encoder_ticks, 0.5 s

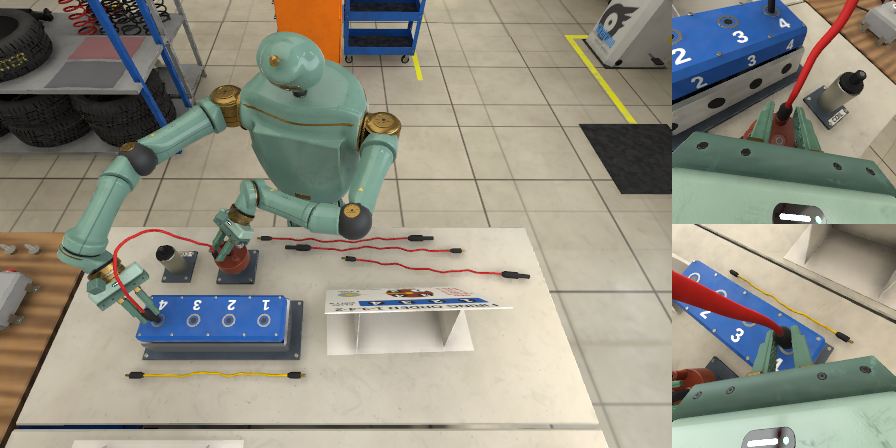R joints 98 33 -82 53 136 -74 -27, 707 -196 192, 35 60 -72, 87 -49 2, 20. L joints 99 4 -97 107 60 -86 109, 495 -136 146, 68 -40 -61, -51 -86 -1, 27. Torso joints 295. Base. Camera 808 296 957, -52 -13 -84, -26 97 1
3167,2426,1118,2650,3592,1204,1744,20,3169,2088,946,3261,2736,1064,3291,27,295,0,0,2048

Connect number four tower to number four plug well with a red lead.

3150,2421,1122,2642,3587,1213,1730,0,3169,2088,946,3260,2736,1065,3290,27,295,0,0,2048
